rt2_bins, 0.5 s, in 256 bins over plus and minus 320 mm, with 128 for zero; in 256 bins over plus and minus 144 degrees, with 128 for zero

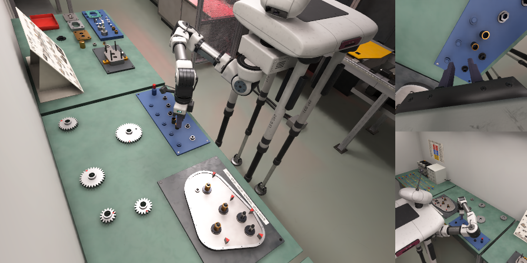R 587 20 88, 1 0 -100, -67 -75 0, 32. Base. Camera 1008 650 832, -44 -53 -72, -84 53 13

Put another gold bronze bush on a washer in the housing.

0 122 102 117 128 128 122 181 128 128 128
